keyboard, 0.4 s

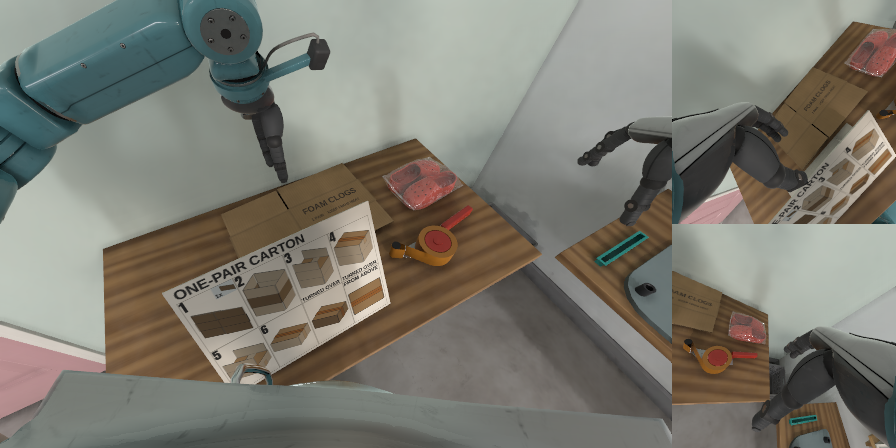R 400 296 285, 0 100 0, 7 0 100, 96, tips 15 -12 123, 21 106 124, 4 106 125. L -94 307 342, 15 93 -33, 31 -36 -88, 62, tips 15 -9 124, 21 -86 126, 4 -86 125. Base. Head 4 54. Camera 1516, 0 81 59, 100 0 0

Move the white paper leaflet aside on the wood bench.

L> a31 f73 s40 k7 q8 l1 x13 thumb 0 -5 0 index 0 5 0 middle 0 3 0
